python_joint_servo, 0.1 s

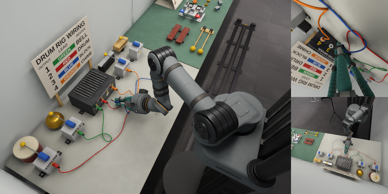R joints -59 90 81 122 4 -92 106, 585 7 45, 83 -4 -56, -56 3 -83, 16. Torso joints 830. Base. Camera 223 520 980, 22 -53 -82, -89 -46 7
arm.servo_j([-1.032, 1.563, 1.412, 2.130, 0.066, -1.601, 1.858])
arm.gripper.move(0.016)
torso.move(0.830)
base.move(0.000, 0.000, 0.000)

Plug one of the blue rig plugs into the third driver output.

arm.servo_j([-1.055, 1.616, 1.448, 2.110, 0.074, -1.688, 1.884])
arm.gripper.move(0.000)
